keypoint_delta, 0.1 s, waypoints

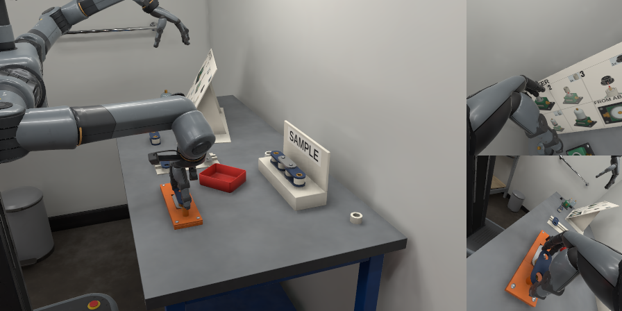R -135 497 906, 0 100 2, -31 -2 95, 77, tips 17 1 124, 28 94 125, 6 95 125, -13 42 57. L -236 238 1609, 1 100 0, -91 1 -41, 96, tips 17 13 122, 29 -106 123, 6 -107 125, -18 -107 121. Base. Camera 560, -1 40 92, 100 2 0

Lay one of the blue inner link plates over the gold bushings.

R500517499494500516503499488t501513501i500494501m500493500r500499500 L501500501497499499497501499 B500500500
